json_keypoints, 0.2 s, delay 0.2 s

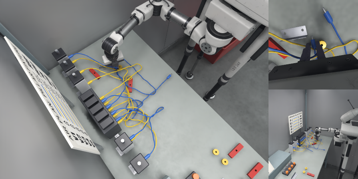R 643 -328 911, -3 -8 -100, -94 34 0, 19. Base. Camera 885 192 1846, -23 -32 -92, -76 64 -3
{"arm": {"points": [647.1, -318.0, 1030.8, 661.4, -334.5, 911.2, 625.0, -321.4, 911.3]}, "base": [0.0, 0.0, 0.000]}

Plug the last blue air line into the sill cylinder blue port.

{"arm": {"points": [653.5, -320.2, 1028.5, 668.1, -336.8, 908.9, 631.6, -323.7, 908.9]}}
